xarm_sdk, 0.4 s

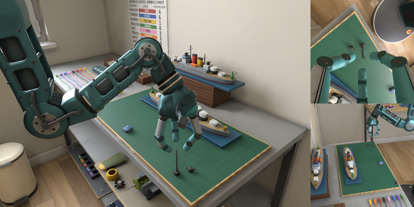R 366 -152 122, 0 0 -100, -46 89 0, 34, tips 0 -25 153, 22 13 153, -22 13 152. Base. Camera 57 -527 491, 49 74 -46, 82 -57 -5
arm.set_servo_cartesian([366.2, -151.7, 122.4, 179.8, 0.0, -152.7])
arm.set_gripper_position(198)
arm.move_thumb(0.0, -24.9, 152.9)
arm.move_index(22.4, 12.9, 152.7)
arm.move_middle(-22.3, 12.9, 152.3)
base.move(0.0, 0.0, 0.0)

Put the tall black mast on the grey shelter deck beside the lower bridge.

arm.set_servo_cartesian([366.2, -151.9, 101.5, 180.3, 0.0, -152.7])
arm.set_gripper_position(197)
arm.move_thumb(0.0, -25.0, 152.9)
arm.move_index(22.5, 12.8, 152.6)
arm.move_middle(-22.5, 12.8, 152.2)
